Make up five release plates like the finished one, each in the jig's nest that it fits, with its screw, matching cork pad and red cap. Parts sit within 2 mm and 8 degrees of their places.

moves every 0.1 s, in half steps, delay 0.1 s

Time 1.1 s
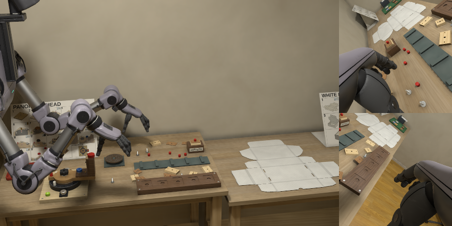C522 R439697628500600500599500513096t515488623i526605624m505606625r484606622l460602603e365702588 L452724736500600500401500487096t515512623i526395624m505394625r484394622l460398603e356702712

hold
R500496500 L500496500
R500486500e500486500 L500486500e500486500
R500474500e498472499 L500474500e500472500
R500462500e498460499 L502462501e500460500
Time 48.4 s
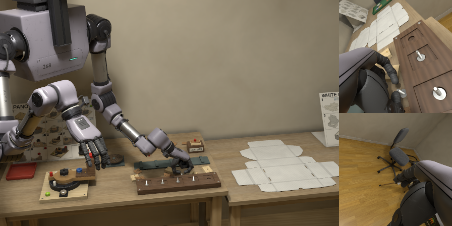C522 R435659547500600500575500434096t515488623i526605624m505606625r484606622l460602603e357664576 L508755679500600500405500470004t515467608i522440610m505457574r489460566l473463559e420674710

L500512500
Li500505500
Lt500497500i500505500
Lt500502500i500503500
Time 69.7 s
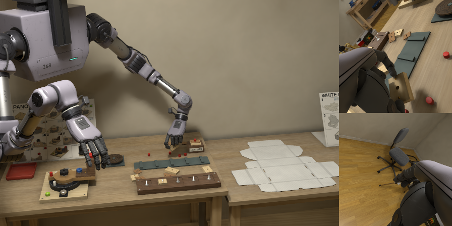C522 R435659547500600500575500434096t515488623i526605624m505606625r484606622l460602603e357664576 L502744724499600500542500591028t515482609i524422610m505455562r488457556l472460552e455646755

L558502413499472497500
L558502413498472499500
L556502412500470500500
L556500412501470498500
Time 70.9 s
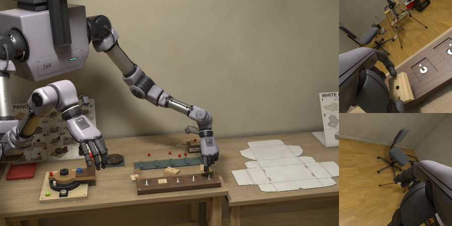C522 R435659547500600500575500434096t515488623i526605624m505606625r484606622l460602603e357664576 L536744672499600500481500598028t515482609i524422610m505455562r488457556l472460551e465661715

L515510476501484498500
L505510491
hold
L499500502500498500500
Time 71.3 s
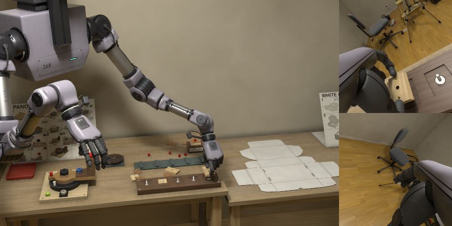C522 R435659547500600500575500434096t515488623i526605624m505606625r484606622l460602603e357664576 L539746667500600500472500596028t515482609i524422610m505455562r488457556l472460551e465662711

L499500502
hold
hold
L501504503
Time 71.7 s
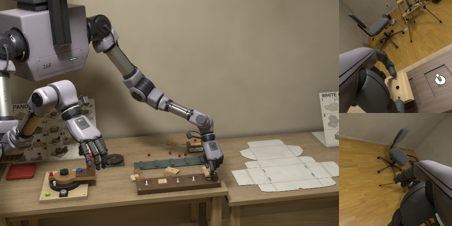C522 R435659547500600500575500434096t515488623i526605624m505606625r484606622l460602603e357664576 L539746668500600500471500596028t515482609i524422610m505455562r488457556l472460551e465662711

L500508504497500501500
L501510503
L502508501
L500508500
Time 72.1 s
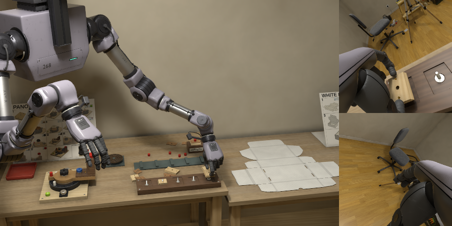C522 R435659547500600500575500434096t515488623i526605624m505606625r484606622l460602603e357664576 L539747668499600499471501596028t515482609i524422610m505455562r488457556l472460551e466661710

L500506500
L500504500
hold
hold
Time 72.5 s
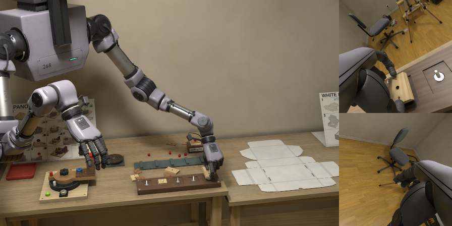C522 R435659547500600500575500434096t515488623i526605624m505606625r484606622l460602603e357664576 L539748668499600499471501596028t515482609i524422610m505455562r488457556l472460551e466661709

L498508499
L498514499
L500514500
L502510501
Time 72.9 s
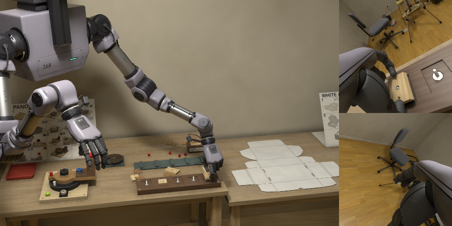C522 R435659547500600500575500434096t515488623i526605624m505606625r484606622l460602603e357664576 L539751668499600499471501596028t515482609i524422610m505455562r488457556l472460551e468660708

L500508500
L500508500
L500506500
L500504500
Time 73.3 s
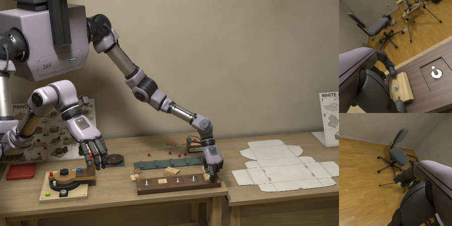C522 R435659547500600500575500434096t515488623i526605624m505606625r484606622l460602603e357664576 L539752668499600499471501596028t515482609i524422610m505455562r488457556l472460551e469660706

L500504500
hold
hold
Lt502492498i499507498
L500500500t501497500i500503500
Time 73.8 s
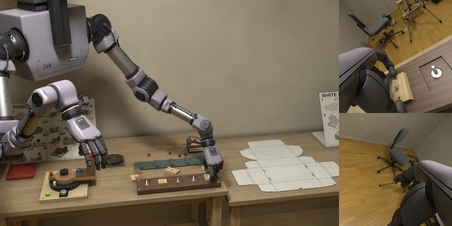C522 R435659547500600500575500434096t515488623i526605624m505606625r484606622l460602603e357664576 L539753668499600499471501596028t515482609i524422610m505455562r488457556l472460551e469660705

Lt500501500i500500501
Li500499501
Lt499502500i500498502
Lt500502500i500498503
Lt500503501i500497504
Lt500502500
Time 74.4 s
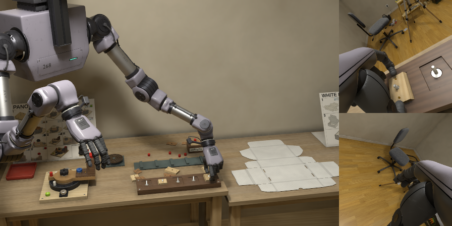C522 R435659547500600500575500434096t515488623i526605624m505606625r484606622l460602603e357664576 L539753668499600499471501596033t515485610i524419614m505455562r488457556l472460551e469660705

L500498500
L500490500t500502502i500501499m500501503r500501502l500501502
L498482499503500499500m500501505r500502505l500501504
L498476499i500502497m500501507r500501505l500502505
L498478499i500501498m500500506r500501506l500501504
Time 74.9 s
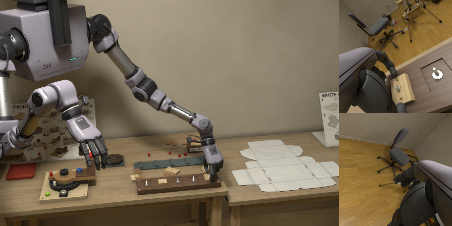C522 R435659547500600500575500434096t515488623i526605624m505606625r484606622l460602603e357664576 L539750668500600500471500596033t515487611i524420614m505456566r488459559l473461554e466661709

L500486500m500500506r500501505l500501504
hold
Lm500500503r500500502
hold
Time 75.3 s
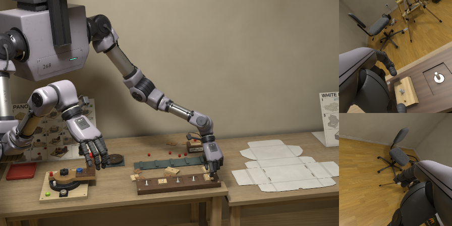C522 R435659547500600500575500434096t515488623i526605624m505606625r484606622l460602603e357664576 L539747668500600500471500596033t515487612i524420612m505457573r489460565l473463559e465662710

hold
Lt500501503i500497505
Lt500508509i501489511
Lt500518512i502481512
Lt500520508i501483507
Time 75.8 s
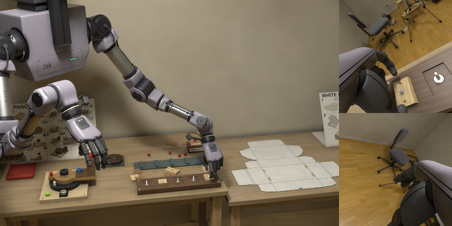C522 R435659547500600500575500434096t515488623i526605624m505606625r484606622l460602603e357664576 L539747668500600500471500596043t515492618i524411621m505457574r489460566l473463559e465662710

Lt500516502i501492502
Li500495499
hold
hold
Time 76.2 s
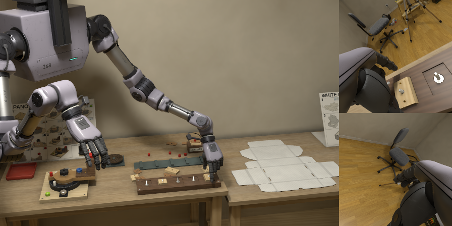C522 R435659547500600500575500434096t515488623i526605624m505606625r484606622l460602603e357664576 L539747668500600500471500596070t515511623i526397625m505457574r489460566l473463559e465662710

L502490501t500499501i499504501
L502480501t500495501i499509501
L503478511500498500500t500492501i499511501
L501482524498496499500t500490501i499510500
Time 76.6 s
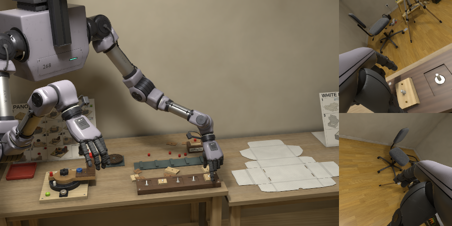C522 R435659547500600500575500434096t515488623i526605624m505606625r484606622l460602603e357664576 L539745668500600500471500596064t515509624i525403626m505457574r489460566l473463559e464662713

L500490542498494499500t500489501i499510500
L499498558500492500500t500493499i500504500
L500502573500492500500t500495499i500504500
L502504577498492499500t500502500i500501500
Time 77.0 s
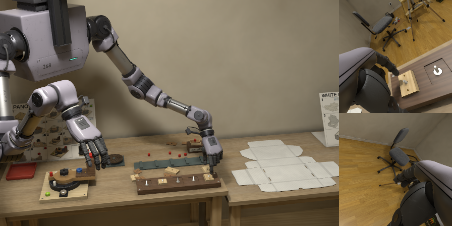C522 R435659547500600500575500434096t515488623i526605624m505606625r484606622l460602603e357664576 L539743678500600500466500594047t515497625i524413626m505457574r489460566l473463559e463660723

L504512570498492499500t500497501i499507500m500500499r500500499l500500499
L503520556500492500500t500500499i500501500m500499500r500500501l500500501
L503520537500494500500m500500501r500500501l500500501
L501516522500496500500t500499500m500500501
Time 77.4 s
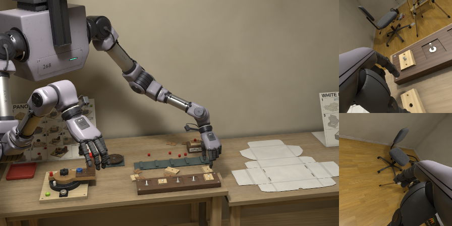C522 R435659547500600500575500434096t515488623i526605624m505606625r484606622l460602603e357664576 L540746692501600499461501592044t515495625i524416626m505456574r489460566l473463559e463658729

L501510510t500499500i500501500
Lt500494501i500506500m500500498r500500499l500500499
L500500500500500500500t499500500i500499500m500500499
Lt500501500i500498500
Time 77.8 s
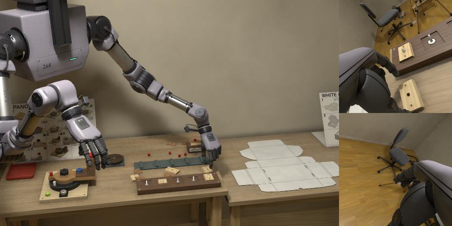C522 R435659547500600500575500434096t515488623i526605624m505606625r484606622l460602603e357664576 L540748694501600499460501592040t515493625i524419626m505456574r489460566l473463559e464658728

L500502500t500500499m500500501
L500516500r500500501l500500501
L499532497
L499534497
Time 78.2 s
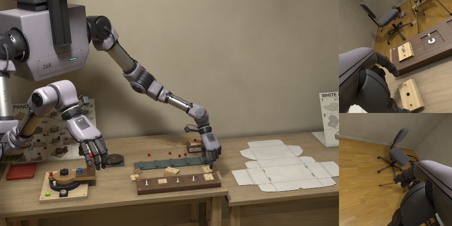C522 R435659547500600500575500434096t515488623i526605624m505606625r484606622l460602603e357664576 L540750694501600499460501592041t515493624i524415626m505456574r489460566l473463559e465658725

L499526497
L500516500
L498512499
hold
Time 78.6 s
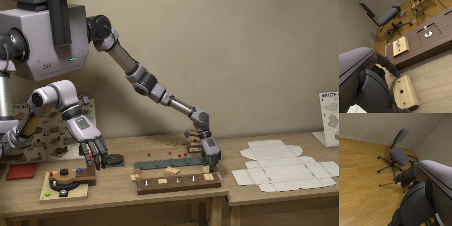C522 R435659547500600500575500434096t515488623i526605624m505606625r484606622l460602603e357664576 L539755693501600499460501592041t515492624i524415626m505456574r489460566l473463560e468658720

hold
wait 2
Lt500497501i500503500
Lt500495501i500504500
Lt500496500i500504500
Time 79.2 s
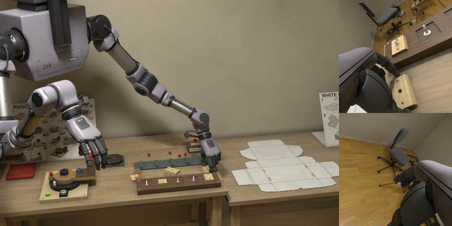C522 R435659547500600500575500434096t515488623i526605624m505606625r484606622l460602603e357664576 L539756693501600499460501592039t515491624i524417626m505456574r489460566l473463560e468658720

Li500505500
Lt500501500i500503500
Lt500495500i499508499m500500498r500500498l500500498
Lt501488499i499512498m500500497r500500497
